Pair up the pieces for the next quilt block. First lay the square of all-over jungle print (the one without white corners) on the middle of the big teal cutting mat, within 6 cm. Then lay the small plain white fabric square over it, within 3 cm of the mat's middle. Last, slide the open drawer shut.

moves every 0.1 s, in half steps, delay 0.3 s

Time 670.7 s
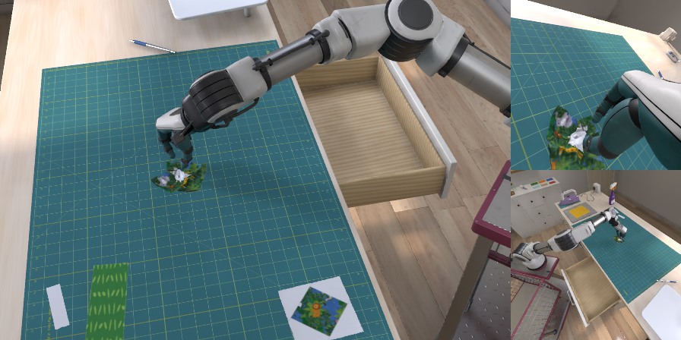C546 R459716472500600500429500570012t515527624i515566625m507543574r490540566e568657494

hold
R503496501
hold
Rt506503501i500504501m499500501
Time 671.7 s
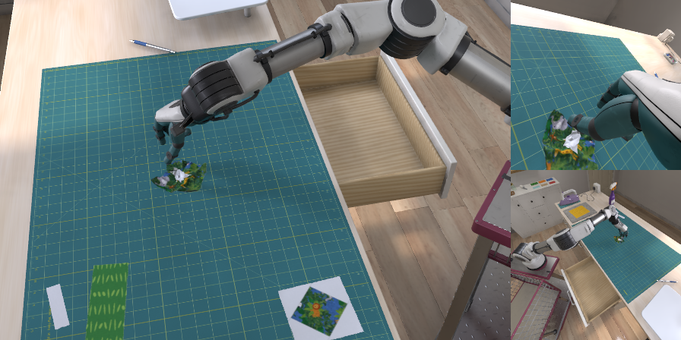C546 R459713472500600500429500570019t556550616i516607622m504561614r489543593e569656494

Rt493507495i501500501m501501499r500510492
Rt497492507i494476519m499477514r501490507
Rt492477513i490443528m500426511r502453517
Rt481464511i493421519m501407480r505412495
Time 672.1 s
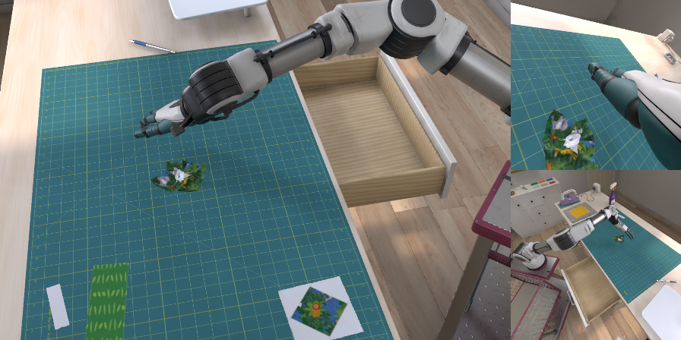C546 R459713472500600500429500570028t561601575i526641600m504647608r483639604e569656494

Rt469457499i498438506m502429453r506418457
Rt474466493i501465497m501471460r506455450
Ri500489498
Rt493492498i500498499m501499493
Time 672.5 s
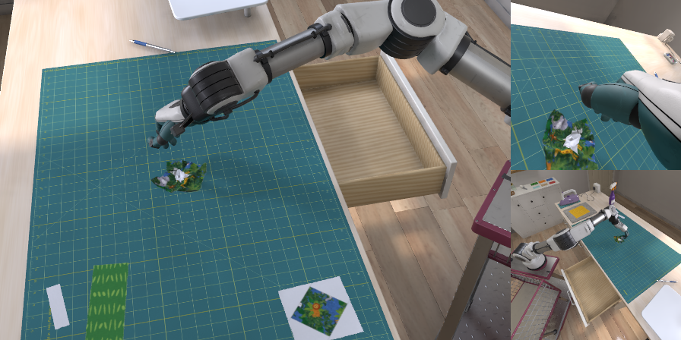C546 R459713472500600500429500570000t545573589i516571629m505558606r486564612e569656494

Rt498498499i500498499r500500495
R508494505498502501500t498498499i501496499e505494502
R518494513496506501500i500499500
R532492522493510503500i500499500
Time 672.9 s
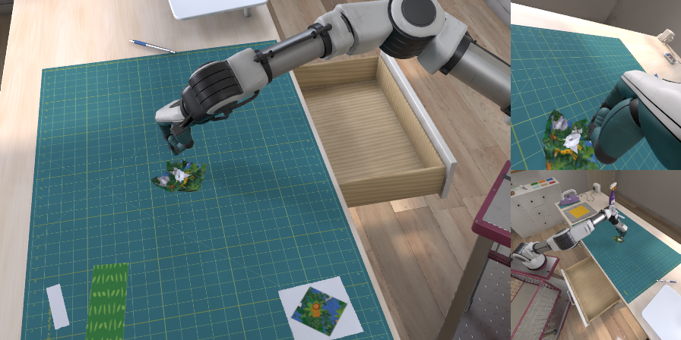C546 R459713472500600500429500570000t524546582i517551625m506544576r490540569e569656494

R545492530491512504500t499500499
R558488540487518505500
R567488548482522504500
R577488557481524505500
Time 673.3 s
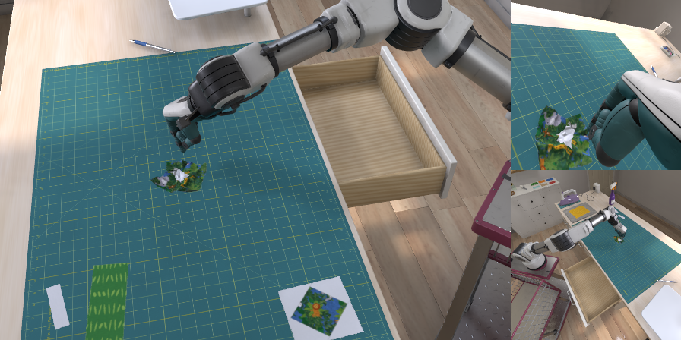C546 R463712475499600496432502574000t522544581i517548625m506544574r490540566e572654497

R581488562481526505500
R584488565479528506500e581474562
R589490567477528507500
R590490563479528506500
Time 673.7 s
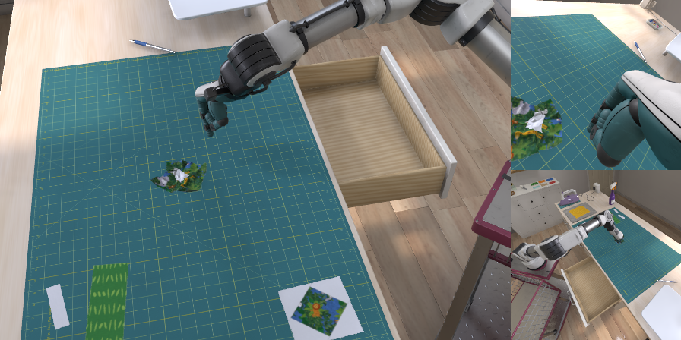C546 R478710485493599485445509583000t521544580i517548624m506544574r490540566e584649509

R588494565478528504500
R587496566478528504500
R587496568479528506500
R587500566479526506500
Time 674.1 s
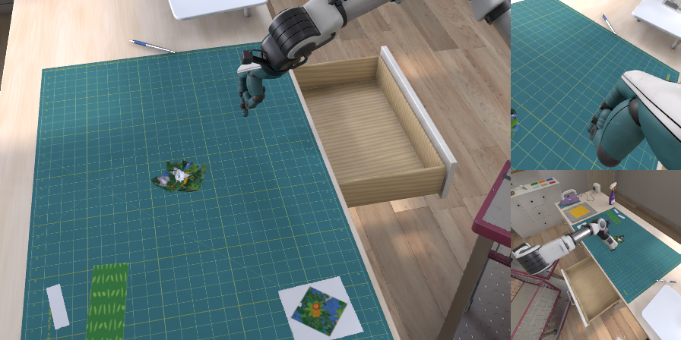C546 R495709498483595472463520591000t521544580i517548624m506544574r490540566e603643522

R590504569479526506500
R590506569479528506500
R591504566479528506500
R592506570479526506500
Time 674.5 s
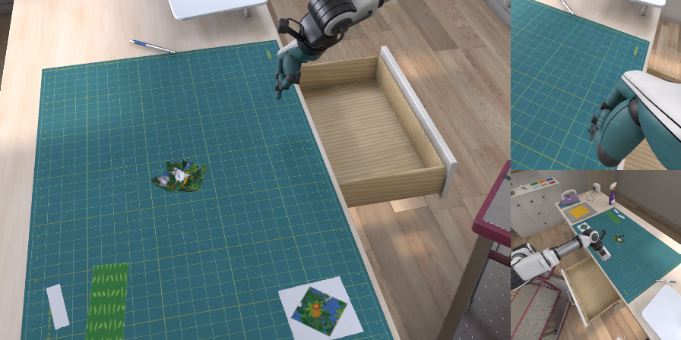C546 R513709512472588462480534592000t521544580i517548624m506544574r490540566e624642532

R592506568479526506500
R592506568479528506500
R590506564479526506500
R591510566479526506500
